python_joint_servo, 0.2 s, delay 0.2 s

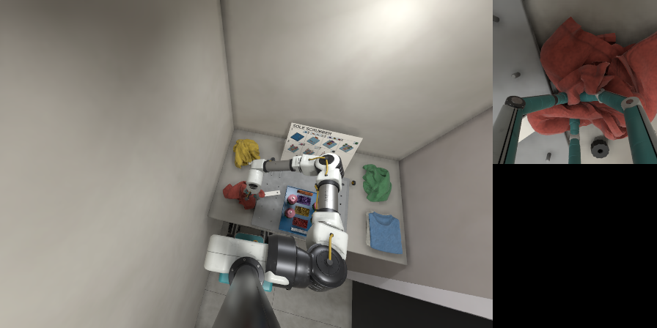R joints 75 14 -121 91 -109 57 -133, 363 19 808, 0 0 -100, 77 64 0, 13, tips 0 -10 200, 9 5 200, -15 8 201. Torso joints 531. Base. Camera 34 4 2032, 40 7 -92, 16 -99 0
arm.servo_j([1.302, 0.249, -2.117, 1.597, -1.906, 0.993, -2.314])
arm.gripper.move(0.013)
arm.move_thumb(0.000, -0.010, 0.200)
arm.move_index(0.009, 0.005, 0.200)
arm.move_middle(-0.015, 0.008, 0.201)
torso.move(0.531)
base.move(0.000, 0.000, 0.000)

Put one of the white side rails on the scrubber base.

arm.servo_j([1.301, 0.212, -2.101, 1.586, -1.894, 1.012, -2.297])
arm.gripper.move(0.000)
arm.move_thumb(0.000, -0.006, 0.199)
arm.move_index(0.005, 0.003, 0.199)
arm.move_middle(-0.006, 0.003, 0.199)
